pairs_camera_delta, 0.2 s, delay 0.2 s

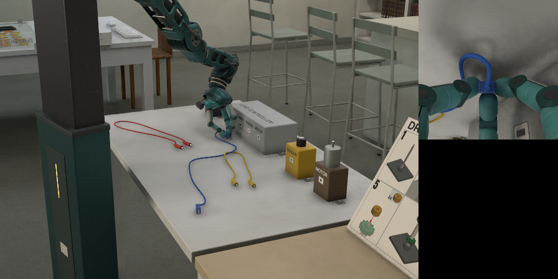R 64 -25 2047, 29 96 -2, 92 -27 28, 7, tips 0 -17 152, 13 8 151, -3 2 146. Base. Camera 1538, 0 -94 -34

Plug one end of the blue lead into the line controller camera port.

position x=-4 y=-16 z=-8 rotation rx=-5.3 ry=+0.0 rz=-5.9 grip=-7 thumb thumb_x=+0 thumb_y=+13 thumb_z=-7 index index_x=-14 index_y=-11 index_z=-9 middle middle_x=+0 middle_y=-1 middle_z=+0 | base forward=+0 left=+0 turn_left=+0.0
